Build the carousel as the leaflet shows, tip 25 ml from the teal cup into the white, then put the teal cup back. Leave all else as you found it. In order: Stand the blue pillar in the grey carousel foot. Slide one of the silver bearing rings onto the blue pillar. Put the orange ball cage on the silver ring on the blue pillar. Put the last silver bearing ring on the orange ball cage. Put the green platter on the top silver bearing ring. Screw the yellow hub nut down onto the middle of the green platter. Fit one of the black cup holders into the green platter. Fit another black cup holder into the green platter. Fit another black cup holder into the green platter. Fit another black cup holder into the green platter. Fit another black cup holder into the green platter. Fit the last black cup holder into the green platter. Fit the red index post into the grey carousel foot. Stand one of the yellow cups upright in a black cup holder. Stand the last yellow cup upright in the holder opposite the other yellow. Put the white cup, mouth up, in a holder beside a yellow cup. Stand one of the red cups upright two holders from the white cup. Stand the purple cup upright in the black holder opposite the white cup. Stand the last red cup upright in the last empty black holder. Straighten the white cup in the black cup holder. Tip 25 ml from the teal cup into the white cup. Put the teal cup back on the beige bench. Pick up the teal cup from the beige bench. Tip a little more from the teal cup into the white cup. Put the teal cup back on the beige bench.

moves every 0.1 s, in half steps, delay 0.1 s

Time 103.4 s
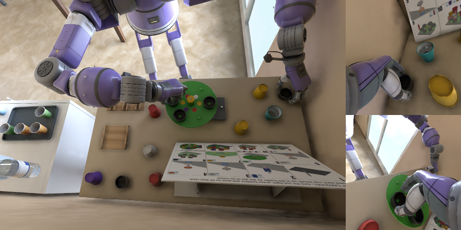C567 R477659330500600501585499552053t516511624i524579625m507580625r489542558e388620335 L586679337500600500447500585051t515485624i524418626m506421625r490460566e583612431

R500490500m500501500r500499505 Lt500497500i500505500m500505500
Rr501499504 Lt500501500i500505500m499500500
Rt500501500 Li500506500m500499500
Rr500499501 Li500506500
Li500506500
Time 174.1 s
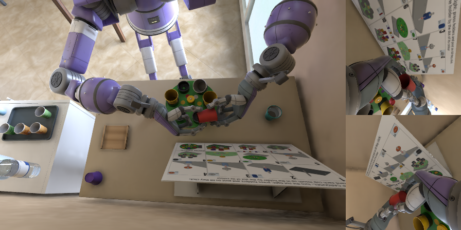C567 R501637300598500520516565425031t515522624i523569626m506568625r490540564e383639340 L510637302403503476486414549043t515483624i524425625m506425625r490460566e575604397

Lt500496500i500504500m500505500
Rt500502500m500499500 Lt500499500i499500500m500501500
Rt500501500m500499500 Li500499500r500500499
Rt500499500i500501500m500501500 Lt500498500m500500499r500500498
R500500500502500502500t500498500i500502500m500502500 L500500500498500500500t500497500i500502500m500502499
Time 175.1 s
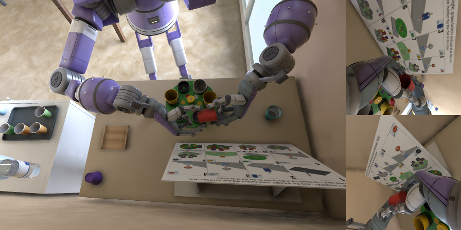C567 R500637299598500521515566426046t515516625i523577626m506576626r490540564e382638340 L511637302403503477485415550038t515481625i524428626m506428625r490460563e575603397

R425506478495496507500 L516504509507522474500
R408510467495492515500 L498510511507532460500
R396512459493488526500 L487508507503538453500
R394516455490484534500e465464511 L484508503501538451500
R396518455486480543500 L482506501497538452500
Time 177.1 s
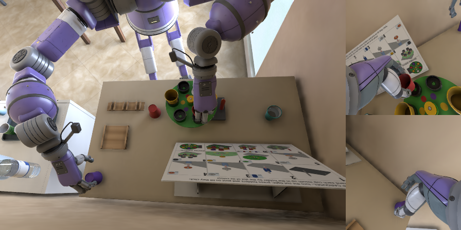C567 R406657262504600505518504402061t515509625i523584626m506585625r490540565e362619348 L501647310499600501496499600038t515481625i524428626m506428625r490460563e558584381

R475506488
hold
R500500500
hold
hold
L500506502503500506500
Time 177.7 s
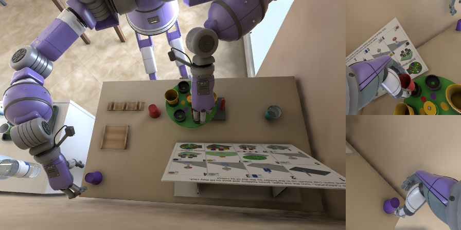C567 R399659259500600500520500402061t515509625i523584626m506585625r490540565e360620349 L500648310500600499497501600038t515481625i524428626m506428625r490460563e558584381

L503514506506500509500
L503520506506502509500
L501524504505500507500
L500526502
L500522502
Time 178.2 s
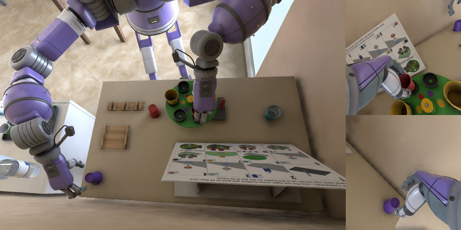C567 R399659259500600500520500402061t515509625i523584626m506585625r490540565e360620349 L500651311494600503498497600038t515481625i524428626m506428625r490460563e560587382

L500512500
hold
L500502500
hold
R500504500t500504500i500498500m500497500 Lt500498500m500501500
R500524502t500506500i500496500m500495500 L500500500500502500500t500499500
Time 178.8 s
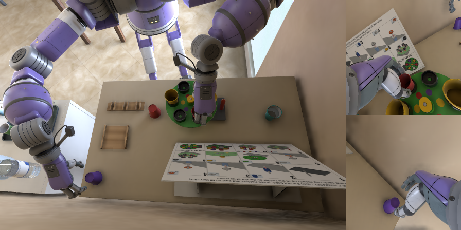C567 R399659259500600500520500402061t515509625i523584626m506585625r490540565e360620349 L500655312494600503497496600038t515481625i524428626m506428625r490460563e560588381

R498544502m500495500 Lt500501500i500499500m500499500
R498552502t500504500i500496500m500495500e495510505 L500500500500502500500t500502500i500498500
R498550500t500504500i500495500m500495500e497510505 L500500500500502500500t500502500i500497500m500498500
R500538500500498498500i500495500m500495500 L500500500500502500500t500503500i500497500m500497500
R500530500t500504500i500494500m500495500 L500498500500502500500t500505500i500494500m500494500
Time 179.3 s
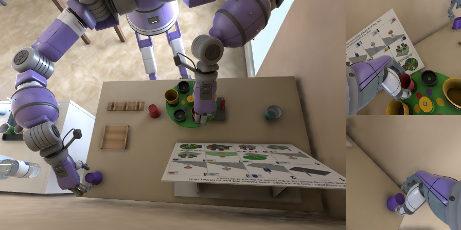C567 R398670259500600500520500402046t515516625i523577626m506576626r490540565e360624350 L500655312494600503499497600042t515483625i524425626m506426625r490460563e561588381

R500516500500500500500t500504500i501494500m500495500 L500486500500500500500t500508500i500490500m500490500r500500502
Rt500504500i501494500m500494500 L500472500500496500500i500492500
Rt500504500i500494500m500494500 L500468500r500500502
R500500500t499505500i500494500m500494500 L500472500
Rt500501499i500498499m500499499 L500484500
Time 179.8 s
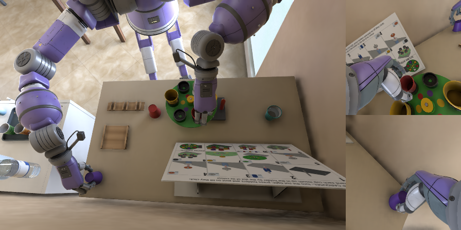C567 R399673259500600500521500402034t515520625i524569626m506569626r490540565e360624350 L500649312494600503498497600060t515491625i524416626m506416625r490460565e560585383

Rt500503499m500499499 L500494500
Rr500500499
Rr500500498
hold
hold
R500482500 L492486510506494509500t500502500i500498500m500498500
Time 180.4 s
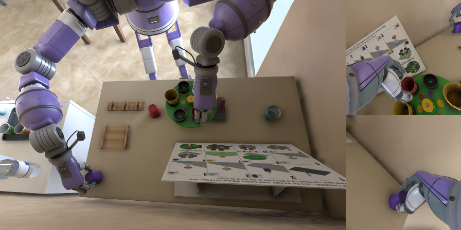C567 R399673259500600500521500402033t515520624i524568625m506569625r490540564e360624350 L500648312494600503498496600060t515491625i524415626m506416625r490460566e560585383

R503462504502500498500 L483472519514486518500
R517448515509504492500 L473464528520480529500m500498500
R534446528516510489500 L467466531524474538500
R549442542523514481500 L468470526525472544500
R558442550530516474500 L472474522525470546500e518520511
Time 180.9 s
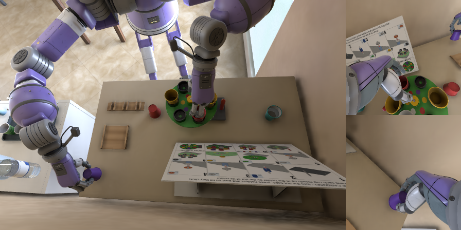C567 R402663263505600505517505402033t515521624i524568625m506569625r490540564e360621350 L494641317473595514486482597064t515493625i524414626m507413625r490460566e561584385

R556444550534520467500 L473478517523470548500
R552452547536522463500 L474482513520470549500
R547460542535522461500e500490500 L475482509516470550500
R542464541535522457500 L475482507512470553500
R538466538533524457500 L474482503508470553500
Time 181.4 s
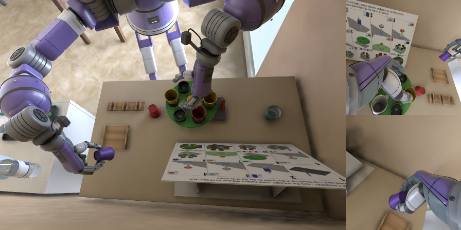C567 R418649276537588530505530405033t515521624i524568625m506569625r490540564e361618349 L485634322430570517475455585064t515493625i524414626m507413625r490460566e566589389

R538468538530524456500 L471482499506470554500
R538470540528522454500 L470482493504470554500
R538470540526522452500 L469480486502470553500e512520508
R540470541524522453500 L468476473499472547500e501512494
R545468546521524451500 L469476465496474544500e493506483
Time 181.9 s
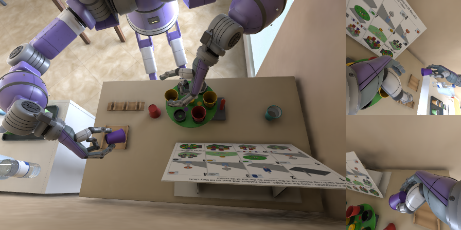C567 R430640287575555537503553415032t515521624i524568625m506569625r490540564e356621353 L476628320404528495479439576064t515493625i524414626m506413625r490460566e571596393

R553464553519522452500 L475482466497480535500e490512478
R560458558517522452500 L482486471497486527500
R562458557513518459500 L492490481
R557460554508514468500
R545466544506510477500
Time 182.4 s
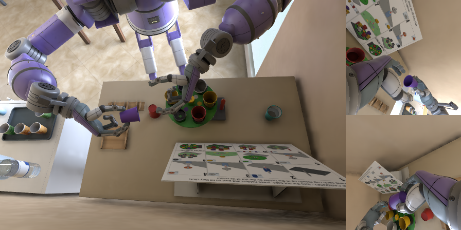C567 R445628301596513526512563424032t515521624i524568625m506568625r490540564e348623363 L470622311402500480485436575064t515493625i524414626m506413625r490460566e570599388

R532476531503506483500
R517490515502502491500
R505498505
R500500500500500500500
hold
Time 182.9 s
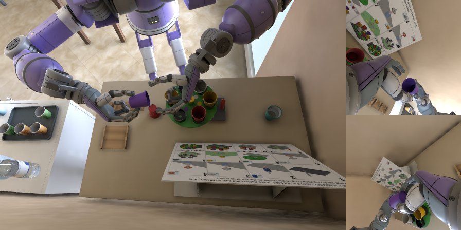C567 R453622308598500521516564425032t515521624i524568625m506568625r490540564e346623365 L470622311402500480484436575064t515493625i524414626m506413625r490460566e569599388

hold
L481502497500498500500t500499500i500502500m500503500
L462500495t500497500i500504500m500505500
L460498493m500505500
L470498493t500497500i500504500m500505500e485518474
L485500497t500497500i500505500m500505500e493514487
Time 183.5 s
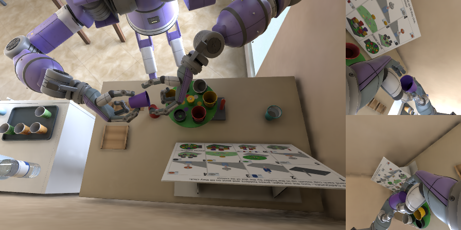C567 R453622308598500520516564425032t515521624i524568625m506568625r490540564e346623365 L465622310402500479484436575058t515491625i524417626m506418625r490460566e567601384

Re496494503 Lm500505500
Lt500497500i500505500m500505500
Lt500496500i500505500m500505500
Li500506500m500505500
L500500500t500496500i500506500m500505500
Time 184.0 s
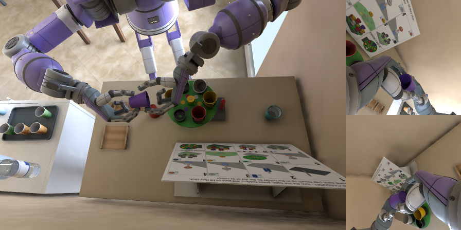C567 R453622308598500520516564425032t515521624i524568625m506568625r490540564e346622365 L463622310402500479484436575045t515486625i524425626m506426625r490460566e566603382

Rt501502500 Lt500495500i500506500m500505500
Lt500495500i500506500m500505500
Lt500497499i500502499m500501499
Rt500501500 Lr500500499
Rt500499500i500501500m500501500 L500500500498500498500r500500498
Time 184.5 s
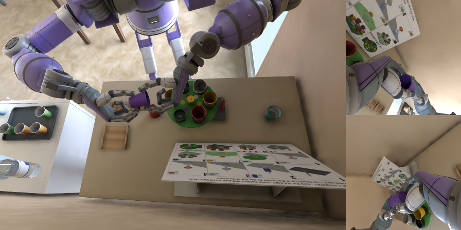C567 R453622308598500521516564425032t516521624i524568625m506568625r490540564e346622365 L463622310402500479484436575038t515484625i524430626m506430626r490460566e566603382

R500500500502500502500i500502500m500502500
Rt500498500i500503500m500503500 L500500500498500500500
R500500500502500500500t500496500i500505500m500505500 L500500500498500500500
R496500499502500500500t500491500i500510500m500511500r500500501 L502500502
R477500494500500500500t500489500i500513500m500513500r500500502 L515500503502502498500
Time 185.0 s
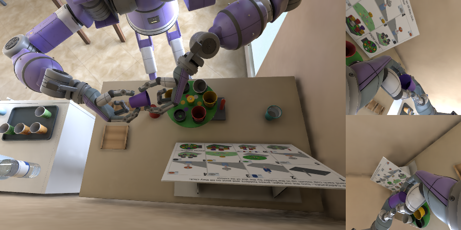C567 R453622308598500521516565426038t515519624i524571625m506571625r490540564e346622365 L463622310402500479483437576038t515483624i524430625m506430625r490460564e566603382

R456502494496500501500t500493500 L530500507505504495500
R453510509492492510500 L534498508504508491500
R463522529488480521500r500500501 L532498508504512487500
R481530540484472532500 L530498510503514483500
R500534543479466539500 L529498515502518479500
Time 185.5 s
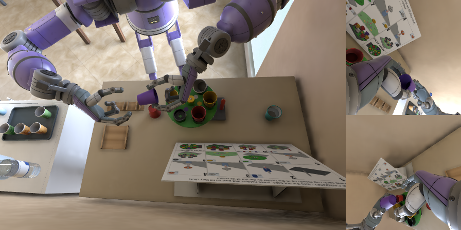C567 R443626311595512529516562423060t515509624i524584625m506584625r490540566e343621370 L470622312401508485483436575038t515483624i524430625m506430625r490460564e568594389

R511532539475464539500 L530498521501526471500
R515530534473464538500 L530498527501534463500
R513528528470464536500 L526498530498540458500
R513526524468464533500 L518500529494542456500
R514526522465464531500 L513504526491542455500
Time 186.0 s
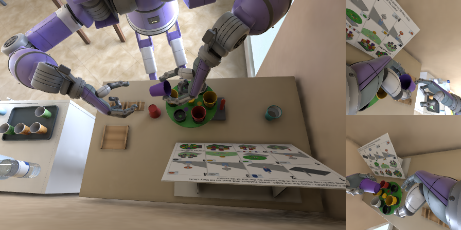C567 R445635321571551548523548415060t515509624i524584625m506584625r490540566e348621363 L478623319408538512486441579038t515483624i524430625m506430625r490460564e569594389

R514528520463462529500 L512508522487542454500
R516530517460462526500e518496476 L509514513483542454500e477482474
R517534515458464524500 L504518501482542457500
R517540513457466520500 L500522490478542459500
R518546509459466518500 L497522482474540462500
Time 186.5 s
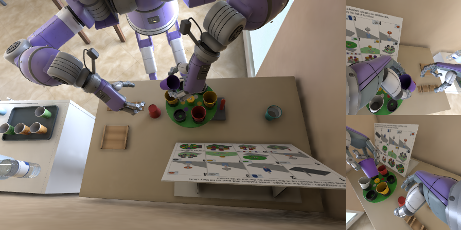C567 R448645326538583542544524413060t515509624i524584625m506584625r490540566e352621357 L482627324441573534498457590038t515483624i524430625m506430625r490460564e562589383

R518552501460466514500 L496522480473540464500
R519554490461468509500 L496524478469540465500
R515548485469474506500 L496530476465542468500
R511532484478484504500 L497534476464540470500
R506518489488492502500 L500544478463538475500e498516490
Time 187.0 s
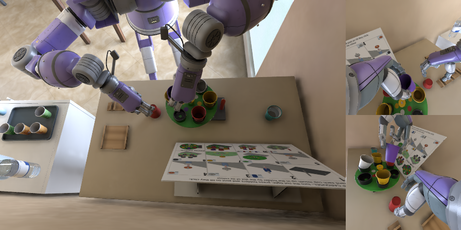C567 R451657324521595521564503423060t515509624i524584625m506584625r490540566e355626355 L482634318477594527520478595038t515483624i524430625m506430625r490460564e556586378

L498552480463538478500
L498550488471530485500
L499540494480520492500
L500524500489510496500
L500510500
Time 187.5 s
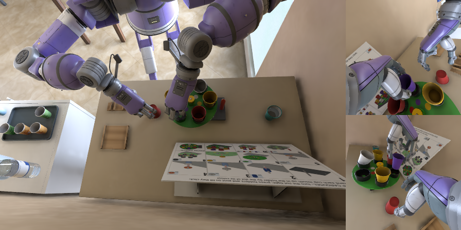C567 R452660322519597517567500426060t515509624i524584625m506584625r490540566e355627355 L483646313499600502546499589038t515483624i524430625m506430625r490460564e557590376

hold
hold
hold
L502514498502500500500
L502526498504500499500
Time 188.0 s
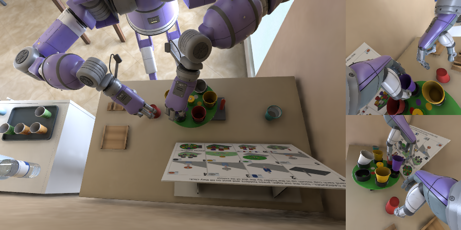C567 R452660322519597517567500425060t515509624i524584625m506584625r490540566e355627355 L483648313499600501547500588038t515483624i524430625m506430625r490460564e557591376

L502530498
L500526500
L500522500
L500518500
L500512500
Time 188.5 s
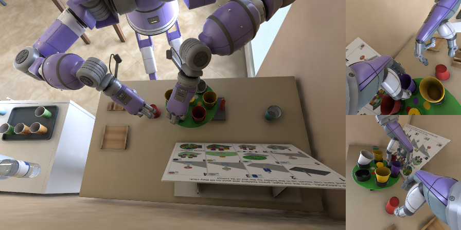C567 R452660322519597517567500425060t515509624i524584625m506584625r490540566e355627355 L483655313500600502547498588038t515483624i524430625m506430625r490460564e557593375

hold
hold
hold
R505522503t500505500i500494500m500495500 Lt501499500i500501500
R507544507e500512502 L500500500502502500500t500499500i500501500m500501500
R510552510t500505500i500494500m500495500 Lt500501500i500499500m500499500
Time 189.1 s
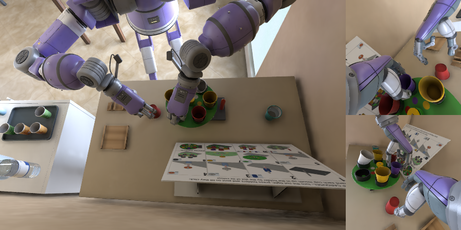C567 R452661322519597517567500425058t515510624i524583625m506583625r490540566e355628355 L483656313500600502547498588038t515483624i524430625m506430625r490460564e557594374

R510546508t499504500i500495500m500495500 L500500500500502500500t500502500i500498500m500498500
R507538507t499504500i500495500m500495500 L500500500t500503500i500497500m500497500
R505528505t500504500i500496500m500495500 L500498500t500503500i500497500m500497500
Rt500504500i500496500m500495500 L500486500t500508500i500490500m500489500r500500501
R500504502t500504500i500496500m500495500 L500472500500496500500t500506500i500489500m500489500r500500502
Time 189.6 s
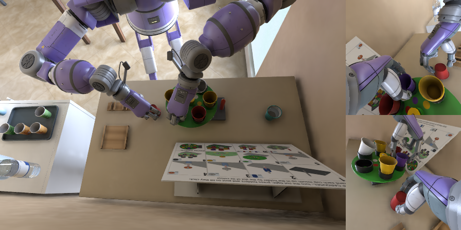C567 R454672324519597517567500425042t515517625i524574625m506575625r490540566e356632355 L483656313500600503548498587044t515486624i524427625m507427625r490460564e557594374

Rt500505500i500496500m500495500 L500468500t500503500e501492504
Rt500505500i500496500m500495500 L500474500
Rt500500499i500496501m500499500 L500486500t500499500
Rt500502499i499500500m500499499
Rt500504499m500499499r500500499 L500498500
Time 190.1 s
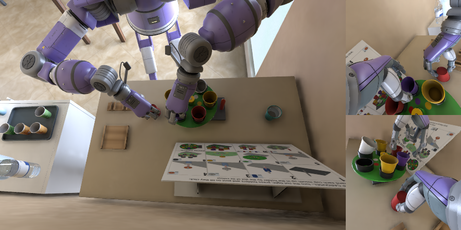C567 R454673325519597517567500425034t515520625i524568626m506569626r490540566e356632355 L483649313500600503547498588060t515491624i524416625m507416625r490460566e557592375

Rr500500498
hold
Rm500498500r500500498
Rt500502500 L502498500500498502500t500503500i499498500m500497500
L508488499507490505500
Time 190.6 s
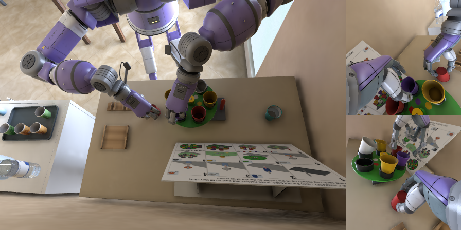C567 R454673325519597517567500425033t515521624i523570625m506570625r490540564e356632356 L483649313500600503547498588060t515491624i524416625m507416625r490460566e557592375

L515476495516482507500t500502500i500498500
L525466491525470512500
R500498500 L533466490530462517500
R500480500502500500500 L537470491531458523500
R502458498502500498500 L535476493529458525500
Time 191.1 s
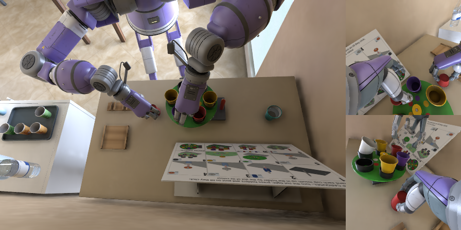C567 R454673325519597517567500425033t515521624i523570625m506569626r490540563e356632355 L488642311486597520525484596065t515493624i524413625m507413625r490460566e557590377

R502436498505500493500 L533480494527456525500
R503420495510500486500 L529482494526456528500
R508406490514500479500e497470496 L528486495524458530500
R518396486517500472500e503472493 L528488497520458533500e526524521
R526394479520500466500e508484488 L528488499517458534500
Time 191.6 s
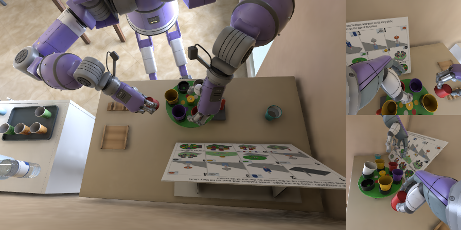C567 R457649323534590526566497425033t515521624i523570625m506569626r490540563e356625354 L496636310447580529491461592065t515493624i524413625m507413625r490460566e563593381

R534398475525500459500e519496482 L528490499515458534500
R538408473528500454500 L526488499511458535500
R541418470531500451500 L524490499509458537500
R545426467533500449500 L527490501507458537500
R549434466531500449500 L527490503503458538500
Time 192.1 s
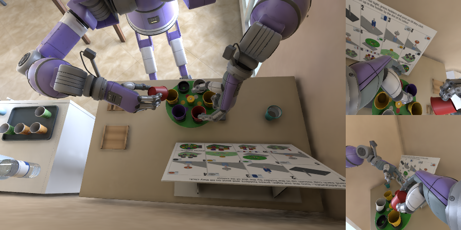C567 R468623316565560546564490424033t515522624i523570625m506569626r490540563e362628349 L502632309417555509473446580065t515493624i524413625m507413625r490460566e571598392

R554438465531502447500 L527488503499456539500
R560444464531502447500 L527488503497458539500
R569448458533500449500e574548472 L529486503495458538500
R579458454531500449500e590550471 L531486502493456536500
R588484451528502454500 L535482500488458535500
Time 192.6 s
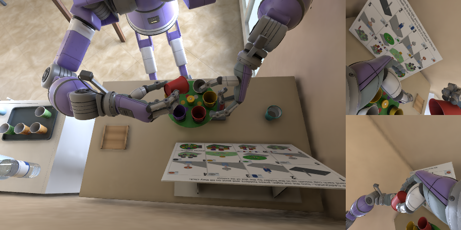C567 R486606306582509557557483420033t515522624i523570625m506569626r490540563e380639341 L509627309407523471463437569065t515493624i524413625m507413625r490460566e579603407

R591518452525502461500 L536480499486462533500
R569558465520502468500 L531482500489468527500
R543586480516502475500 L522484500491476518500
R519580490511502484500 L512492500496488509500
R508560499508500488500m500498499 L504496499
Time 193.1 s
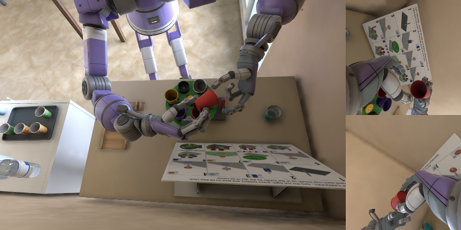C567 R500617298581479555552483417033t515522624i523570625m506569626r490540563e401656343 L516622308415501448460436565065t515493624i524413625m507413625r490460566e581605415

R502530500
hold
hold
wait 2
L484498489500502500500t500494500i500505500m500505500
L466498480500504498500
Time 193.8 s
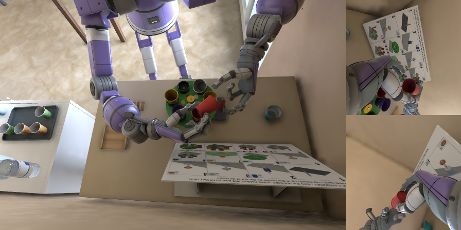C567 R501622298580475555552483416033t515522624i523569625m506569625r490540563e405662347 L516622307415500447460436565065t515493624i524413625m507413625r490460566e581605415

L463498478t500495500i500505500m500505500
L473500485t500496500i500505500m500505500
L486500492t500496500i500505500m500505500
Lt500496500i500505500m500505500
Lt500496500i500505500m500505500
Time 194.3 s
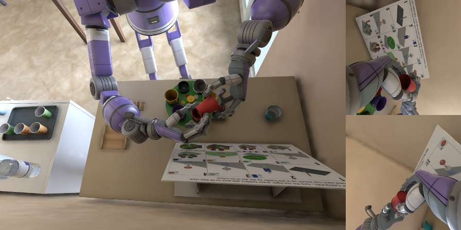C567 R501622298580475555552483416033t515522624i523569625m506569625r490540563e405662347 L509622303414501449460436566048t515485624i524422625m506422625r490460566e579603408

Lt500496500i500505500m500505500
Lt500496500i500505500m500505500
Lt500501500i500505500m500505500
Rm500499500 Lt500499500i500501500m500501500
Rt500501500 Lt500497500r500500499
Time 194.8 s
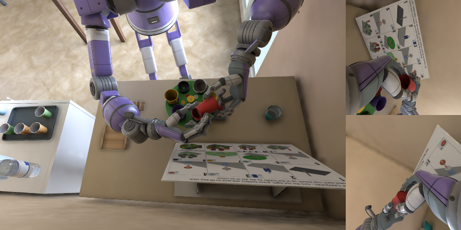C567 R501622298580475555552483416033t515522624i523569625m506569625r490540563e405662347 L509622303414501449460436566040t515483625i524428626m507428625r490460566e579603408

R500502500502500502500t500499500i500501500m500501500
Rt500498500i500502500m500502500 L500500500498500498500t500496500i500501500m500501500r500500498
Rt500497500i500502500m500502500
R500500500502500502500t500497500i500503500m500503500
R498500498t500495500i500506500m500507500r500500501 L502500502
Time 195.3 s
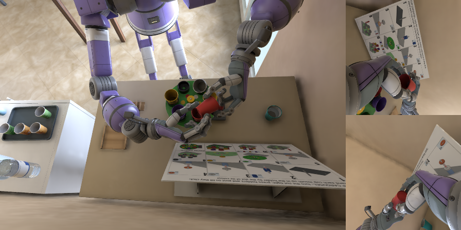C567 R501622298580475554552484416036t515520624i523571625m506571625r490540563e404662347 L509622303414501449460437566039t515482625i524428626m507427626r490460564e579603408

R484500491498500498500i500507500m500508500r500500502 L512500508502502500500e504508511
R466500480495500497500 L521500514504506499500e506504521
R446500472 L516502519505512495500
R427500469r500500501e463488497 L503504524506518491500
R411500470 L493506530508524486500
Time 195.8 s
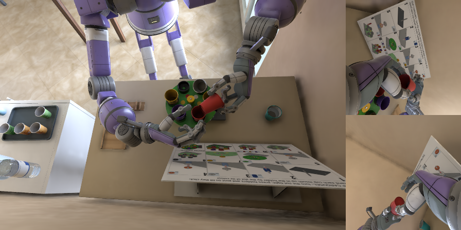C567 R494622294580475555552483416049t515515624i523579625m506579625r490540565e402661347 L512622306412503453462436567039t515481625i524428626m507427626r490460564e580603411

R404500476 L490506532507530482500
R407500483 L486508533506538478500
R414500486 L484508534505546473500
R435500490 L481506530503550471500
R454500492 L481508528502552469500
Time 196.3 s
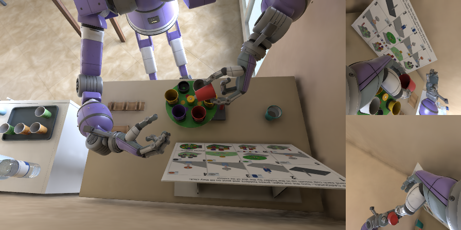C567 R470622288580475554552483416049t515515624i523579625m506579625r490540566e390659348 L509625316404522481471438573039t515481625i524428626m507427626r490460564e580604411

R477500496 L482508524498552470500
L482506522496554468500
L481506520492554469500
L481506520490552469500e479488455
L481506520486552470500e480492459
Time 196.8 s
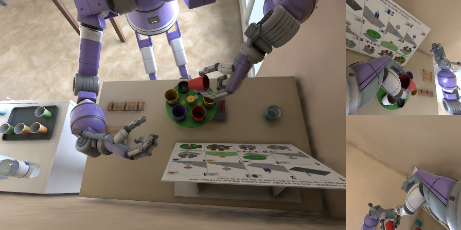C567 R464622287580475555552483416049t515515624i523579625m506579625r490540566e387659349 L504628325419551529495446584038t515481625i524428626m507427626r490460564e575599398

L481506518485550472500
L479508518483552475500
L479506518481552477500
L479508520477552478500
L480508522476550480500
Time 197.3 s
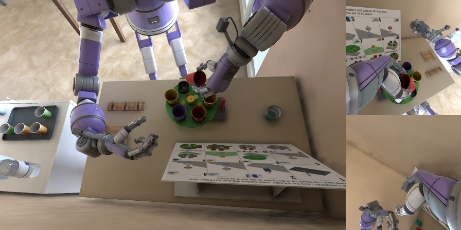C567 R464622287580475555552483416049t515515624i523579625m506579625r490540566e387659348 L500630331454574550525457587038t515481625i524428626m507427626r490460564e570596390

L480508522474550482500t501497499
L480510524473552485500
L480512524471552489500e499508494
Re494496499 L479512526470552491500
L479516528468552494500
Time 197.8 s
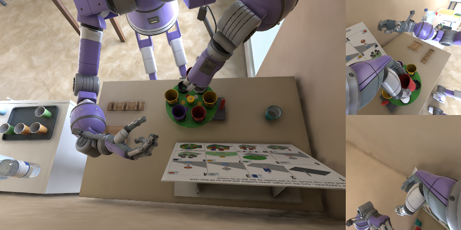C567 R464622287580475555552483416049t515515624i523579625m506579625r490540566e387659348 L497633336485589544556471578038t516481624i524428626m507427626r490460564e568595388

L479518526469550498500
L477522529472550501500
L475526529472550503500
L474534523471550506500
L474540515473546509500e508540499
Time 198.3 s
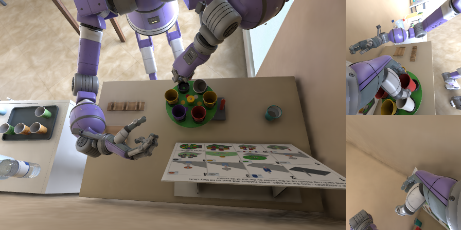C567 R464622287580475555552483416049t515515624i523579625m506579625r490540566e386658348 L491639343503598519587488548038t516481624i524428626m507427626r490460564e570598389

L480538504477540508500
R500500500 L491530494485528507500
L495516493493514505500
L498506498498504502500
hold
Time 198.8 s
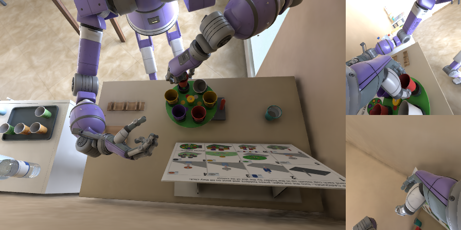C567 R464622287580475555552483416049t515515624i523579625m506579625r490540566e386658348 L487647343499600501598501521038t516481624i524428626m507427626r490460564e571606388

hold
L500500500500500500500
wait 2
L502512502497500496500
L503526504495500495500
L501528504495500497500
L500524502
